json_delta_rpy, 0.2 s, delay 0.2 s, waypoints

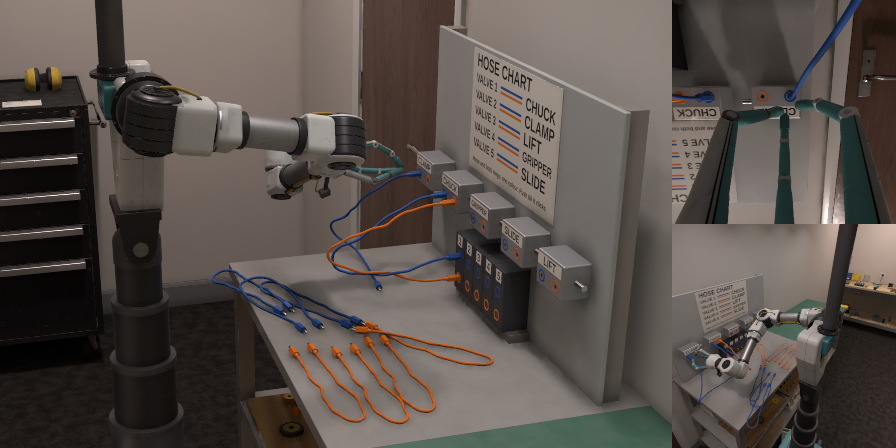R 649 189 239, 98 1 -19, 9 86 50, 13, tips 0 -7 200, 23 13 200, -4 4 200. Base. Camera -233 -2191 1025, 28 90 -34, 96 -29 1

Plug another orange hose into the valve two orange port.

{"arm": {"position": {"x": -52.0, "y": -67.8, "z": 0.0}, "rotation": {"roll": 0.1, "pitch": 22.7, "yaw": 7.4}, "grip": 0.07, "thumb": {"thumb_x": 0.0, "thumb_y": 0.1, "thumb_z": -0.3}, "index": {"index_x": 0.1, "index_y": 0.1, "index_z": 0.0}, "middle": {"middle_x": -0.7, "middle_y": -0.9, "middle_z": 0.0}}, "base": {"forward": 0.0, "left": 0.2, "turn_left": 0.0}}
